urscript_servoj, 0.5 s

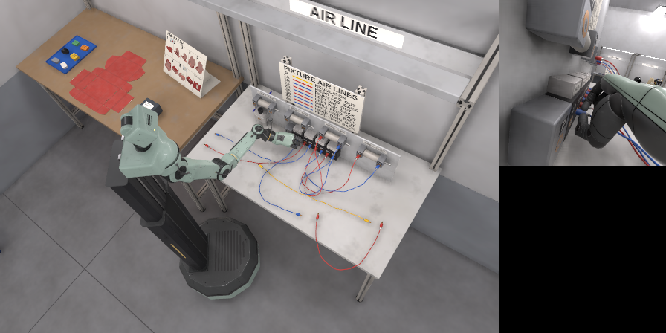R joints -52 26 59 -71 -67 113, 648 403 49, 62 10 -78, 69 -55 47, 0, tips 21 42 128, 25 67 131, 8 54 76, -13 51 68. Torso joints 745. Base. Camera 609 -826 1925, -12 50 -86, 99 -2 -15
servoj([-0.9115, 0.4505, 1.0280, -1.2328, -1.1752, 1.9728])
rq_move(255)
set_thumb([0.021, 0.042, 0.128])
set_index([0.025, 0.067, 0.131])
set_middle([0.008, 0.054, 0.076])
set_ring([-0.013, 0.051, 0.068])
set_torso([0.745])
set_base([0.000, 0.000, 0.0000])

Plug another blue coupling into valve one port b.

servoj([-0.9133, 0.4949, 0.9530, -1.2443, -1.1626, 2.0038])
set_thumb([0.026, 0.065, 0.115])
set_index([0.030, 0.045, 0.116])
set_base([0.000, 0.000, -0.0004])
